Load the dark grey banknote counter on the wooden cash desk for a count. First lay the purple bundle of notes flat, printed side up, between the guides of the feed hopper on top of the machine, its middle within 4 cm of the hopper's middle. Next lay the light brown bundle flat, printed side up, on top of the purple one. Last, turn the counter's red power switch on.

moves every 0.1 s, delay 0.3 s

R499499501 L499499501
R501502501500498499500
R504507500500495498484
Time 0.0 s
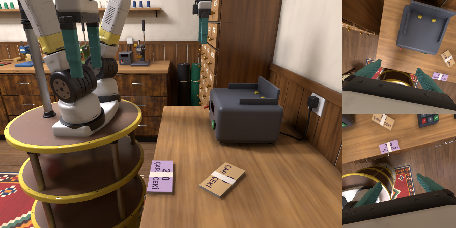C521 R453523385500600500497500400110e389452446 L534517504500600500497500400110e451456533

R509515500500489496500
R515524501500483494500
R521532501501477492500
R525538500502473491500
R527541501503471490500
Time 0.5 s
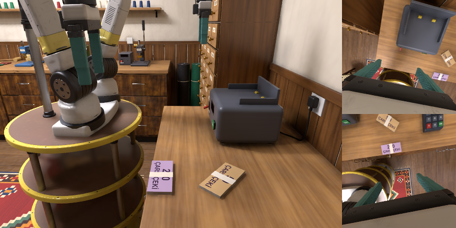C521 R455527385503600500506500400110e389452445 L534517504500600500497500400110e451456533

R527542502504471490500
R526541502505470491500
R526541502506470492500
R526541502507471492500
R525541502507471493500
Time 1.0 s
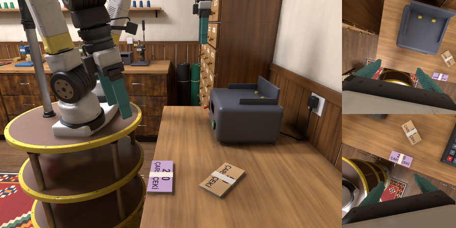C521 R470550385517598513558501418094e400451437 L534517504500600500497500400110e451456533

R524541503508470494500
R523540503509470495500
R521537503509473496500
R518533503508477497500
R513525502506482498500
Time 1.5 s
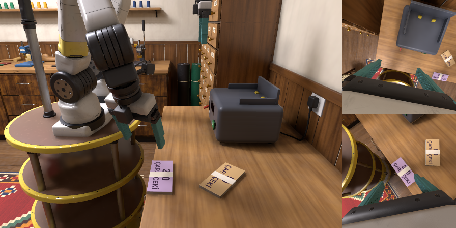C521 R484573386514592537593501463094e437457426 L534517504500600500497500400110e451456533

R509516502504488498500
R504508502502494499500
hold
hold
R499499500499500500500
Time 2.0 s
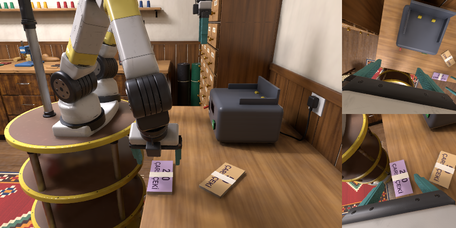C521 R493587387502586551600500497094e459472413 L534517504500600500497500400110e451456533

hold
R499500502
R499506504
R500514508
R500523512
R499527513
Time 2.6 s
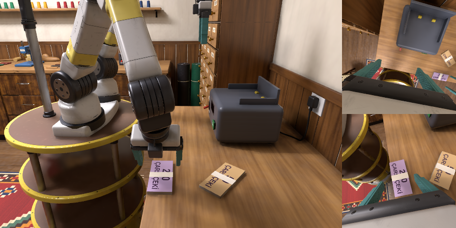C521 R493588387501586550600500498094e460473413 L534517504500600500497500400110e451456533

R499525510
R499520505
R499513502
R500507501
hold
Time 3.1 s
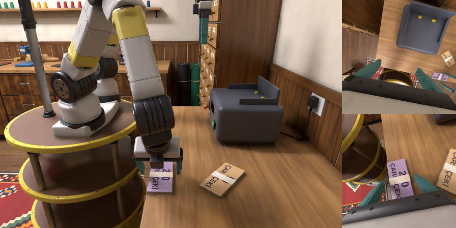C521 R493599392501586551600500498094e464477411 L534517504500600500497500400110e451456533

R499500501
R499499501500500500461
hold
hold
hold
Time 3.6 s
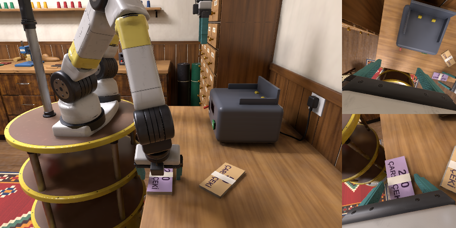C521 R493604393501586550600500498094e466479410 L534517504500600500497500400110e451456533

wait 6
R498498501
R498498502
hold
hold
R499498501
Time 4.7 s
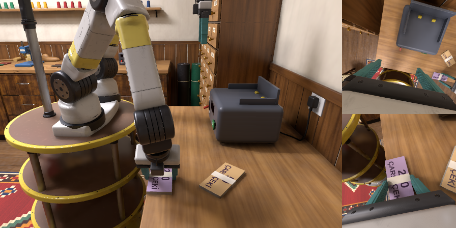C521 R493604393501586551600500498069e466479410 L534517504500600500497500400110e451456533

R500493501
R502486502
R508476507
R514468514e495486518
R522465521
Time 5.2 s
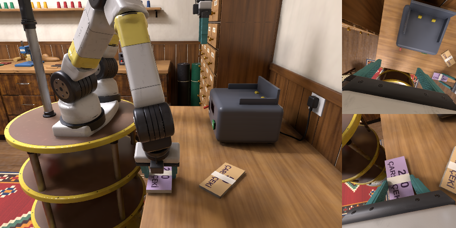C521 R493602393501586550600500498069e465478410 L534517504500600500497500400110e451456533

R529465526
R532465528
R532464529
R532463530
R532464530
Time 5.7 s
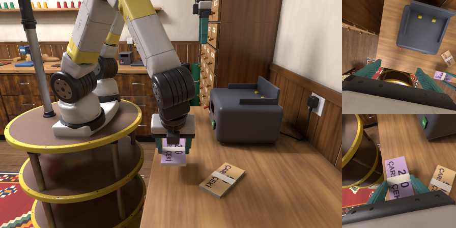C521 R505585403501587550600500498069e461470419 L534517504500600500497500400110e451456533

R532464529
R532465528500501499500
R531466527e506499515
R529469526
R521476520
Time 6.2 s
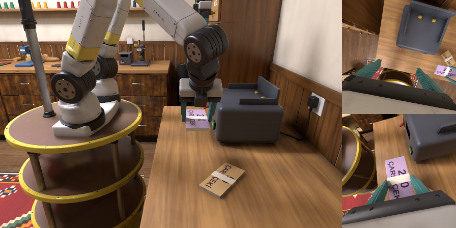C521 R523566418501587550600500498069e459465429 L534517504500600500497500400110e451456533

R513484512
R506492506
hold
hold
hold
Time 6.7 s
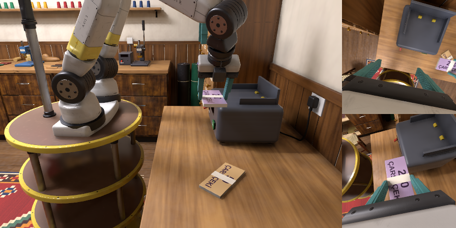C521 R534554428501587550600500497069e461464435 L534517504500600500497500400110e451456533

hold
hold
hold
R498499500
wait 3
R505499505
R512498511
R521498521
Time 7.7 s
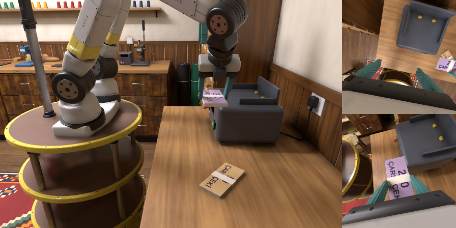C521 R535553428502587550600500497069e461465435 L534517504500600500497500400110e451456533

R530497528
R536497533
R538497534
R538496535
R539496535501501499500
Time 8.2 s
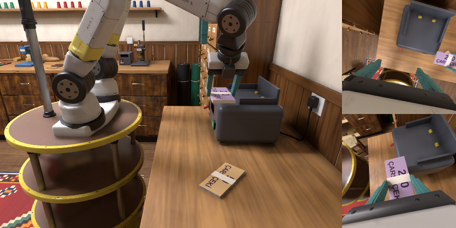C521 R544553436501587550600500497069e466468437 L534517504500600500497500400110e451456533

R539497534
R537498534e531529515
R531501535
R523504536
R514510531500501499500
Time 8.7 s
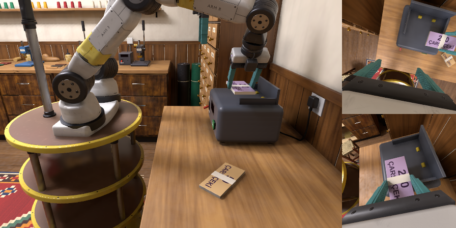C521 R566551455501586550600500497069e480478443 L534517504500600500497500400110e451456533

R508516525
R505520516
R504521508500500500500
R503518504
R501512502
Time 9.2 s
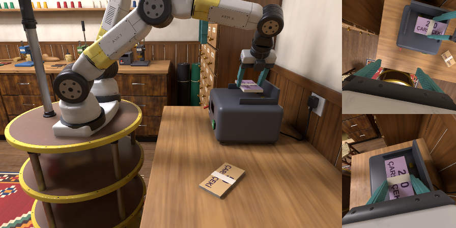C521 R578556472502586550600500496069e489487451 L534517504500600500497500400110e451456534

R499507501
R499504500500500500521
hold
hold
hold
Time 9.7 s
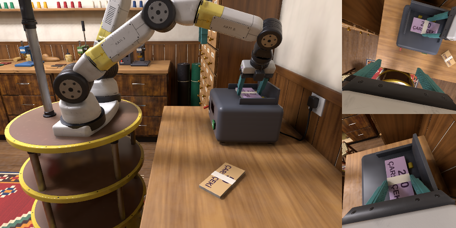C521 R579564475502586550600500496069e492490452 L534517504500600500497500400110e451456534

hold
hold
hold
hold
R497494499
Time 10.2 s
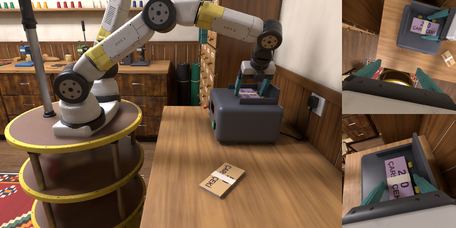C521 R579565475502586550600500496090e492491452 L534517504500600500497500400110e451456534

R495488497
R493480493
R490475488500501500504
R486475479500503500500
R481480471500506500500e484481492
R478489462500508500500
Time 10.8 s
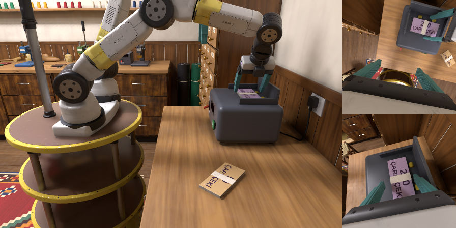C521 R578561473502586550600500496090e490488451 L534517504500600500497500400110e451456533

R477497457500509500500
R476502452500509500500
R475503452500510500500
R475506453500510500500
R475509454499510501500e487492487
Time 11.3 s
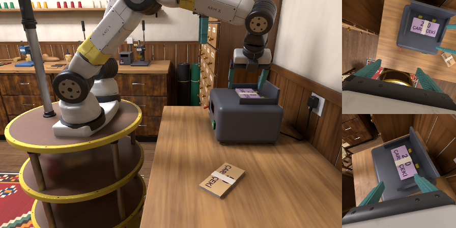C521 R569553456508586550599500484094e479477445 L534517504500600500497500400110e451456533

R476514455499510501500e491496488
R478520457500510500500e494498487
R478524458500510500500
R478527459500510500500
R479528459499510500500
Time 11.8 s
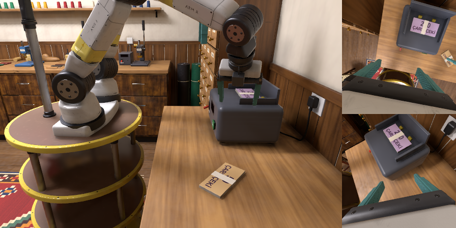C521 R555559428518586547593500464094e470470436 L534517504500600500497500400110e451456533

R479528459499511500500
R479528459500511500500
R478527459500510500500
R480524464499509500500e505510485
R484520469499508500500
